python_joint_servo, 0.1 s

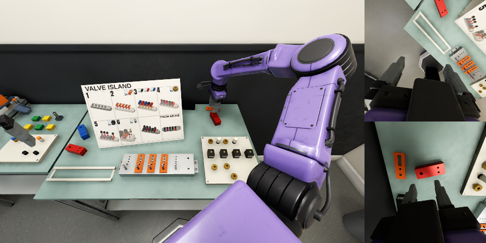R joints 151 49 -4 90 -28 -69 127, 480 -499 91, -1 1 -100, -93 36 1, 44. L joints 162 4 7 90 19 -86 32, 514 224 295, 0 0 -100, 0 -100 0, 94. Torso joints 713. Base. Head -34 49. Camera 115 -45 607, 55 -37 -75, -56 -83 0
right.servo_j([2.631, 0.850, -0.063, 1.573, -0.489, -1.198, 2.217])
right.gripper.move(0.044)
left.servo_j([2.829, 0.066, 0.118, 1.568, 0.336, -1.509, 0.562])
left.gripper.move(0.094)
torso.move(0.713)
base.move(0.000, 0.000, 0.000)
head.move(-0.600, 0.849)

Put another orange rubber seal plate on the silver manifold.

right.servo_j([2.468, 0.821, -0.014, 1.378, -0.390, -1.212, 2.291])
left.servo_j([2.827, 0.066, 0.117, 1.567, 0.336, -1.510, 0.562])
head.move(-0.597, 0.847)
